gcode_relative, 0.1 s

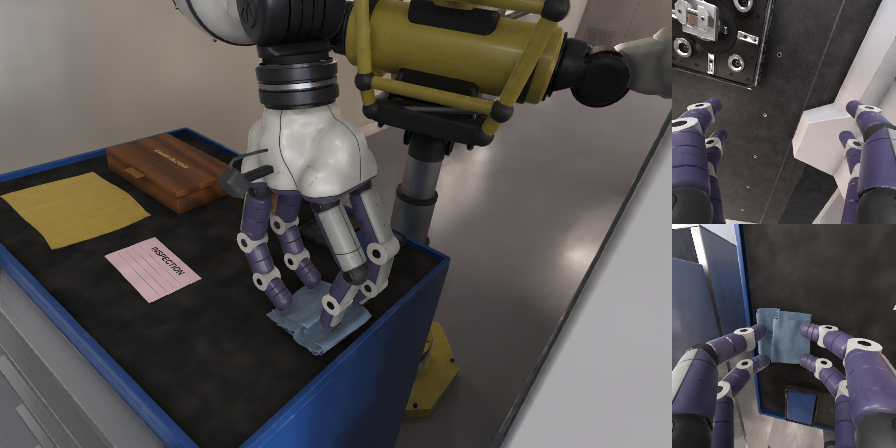R 842 46 34, 6 22 -97, -23 -95 -22, 52, tips 29 -39 234, 29 39 235, -29 39 234, -29 -39 235. L 517 868 134, 0 0 -100, 0 -100 0, 202, tips 29 117 235, 29 -117 234, -29 -117 234, -29 117 234. Camera 1250 206 417, -79 -29 -54, -40 91 10

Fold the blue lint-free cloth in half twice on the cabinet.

T1 G91 G1 X0.4 Y0.8 Z-1.3 A-1.3 B0.5 C0.0 S57.2
T1 M100 (thumb) 0.0 -0.9 0.0
T1 M100 (index) 0.0 1.1 0.1
